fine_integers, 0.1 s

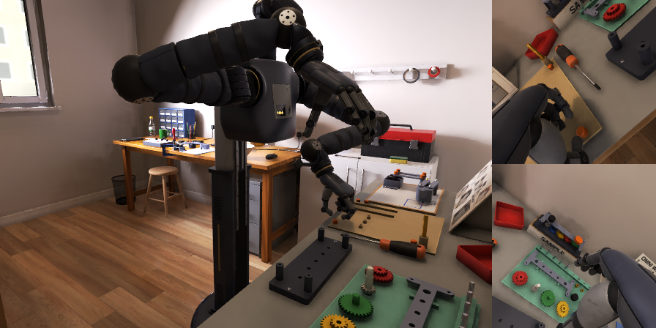R 448 -377 314, 0 0 -100, 100 0 0, 96, tips 15 -12 123, 21 106 124, 4 106 125, -13 107 122, -28 104 102. L 365 -85 23, 3 -1 -100, -98 18 -4, 16, tips 17 -25 107, 17 -69 108, 6 -43 74, -10 -40 66, -21 -40 59. Base. Camera 646 -942 388, -57 79 -22, 81 59 0
44761,-37692,31393,-22204,-22206,-4,9600,1499,-1198,12309,2110,10566,12423,397,10619,12530,-1253,10669,12162,-2814,10436,10222,36464,-8526,2273,-20044,23936,-464,1576,1709,-2524,10655,1715,-6857,10798,638,-4343,7434,-965,-4049,6575,-2146,-3951,5940,0,0,0

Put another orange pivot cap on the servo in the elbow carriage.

44763,-37677,31405,-22208,-22207,-2,9600,1493,-1193,12310,2112,10562,12425,393,10616,12531,-1256,10666,12164,-2816,10434,10224,36266,-8531,1665,-20049,23939,-461,1565,1729,-2493,10702,1736,-6846,10807,638,-4374,7357,-967,-4054,6559,-2129,-3952,5944,3,2,-1
